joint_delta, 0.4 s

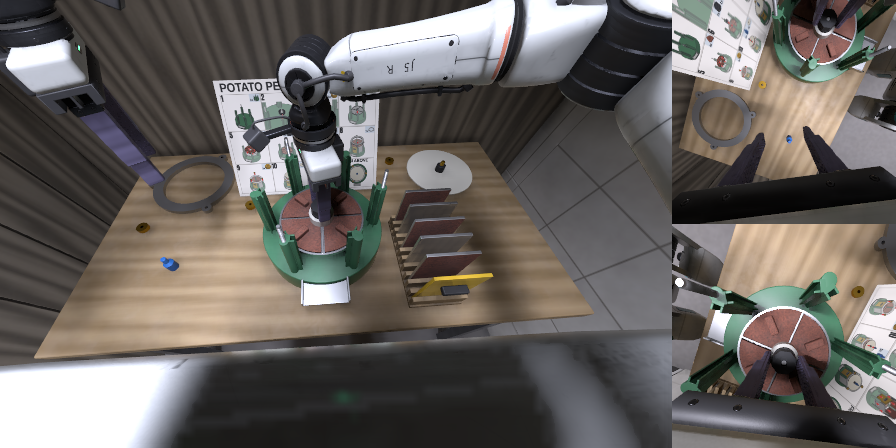R joints 104 8 -105 86 -76 78 149, 447 14 146, 0 0 -100, 96 27 0, 48. L joints 106 55 -85 99 102 -106 -14, 451 293 277, 0 0 -100, -86 -51 0, 70. Torso joints 331. Base. Head -3 56. Camera 142 -4 527, 56 -3 -83, -5 -100 0

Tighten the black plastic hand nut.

R501500501500501501500506 B500500500 E500500
